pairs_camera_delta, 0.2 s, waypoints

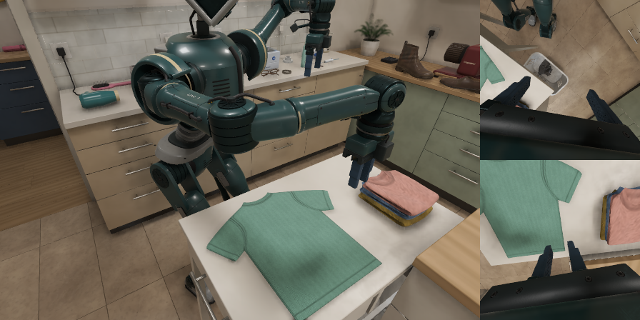R 282 46 632, 1 84 54, 81 -32 49, 30. L 267 -335 976, 0 82 57, 50 -49 71, 110. Base. Camera 1402, 0 -82 -57

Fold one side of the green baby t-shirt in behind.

R: position x=+10 y=+39 z=-9 rotation rx=-0.5 ry=+3.6 rz=+1.8 | L: position x=+0 y=+0 z=+0 | base forward=+0 left=+0 turn_left=+0.0
